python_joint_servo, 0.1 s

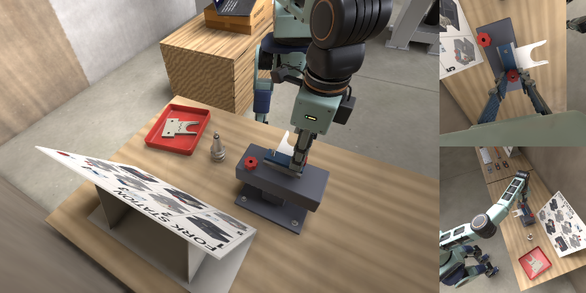R joints 32 78 79 55 106 -89 -46, 683 -63 180, 0 0 -100, -92 39 0, 30. Torso joints 437. Camera 1001 -170 579, -63 -13 -76, -13 99 -7
arm.servo_j([0.561, 1.361, 1.385, 0.959, 1.846, -1.549, -0.798])
arm.gripper.move(0.030)
torso.move(0.437)

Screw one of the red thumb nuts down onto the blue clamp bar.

arm.servo_j([0.556, 1.343, 1.347, 0.961, 1.877, -1.522, -0.322])
arm.gripper.move(0.021)
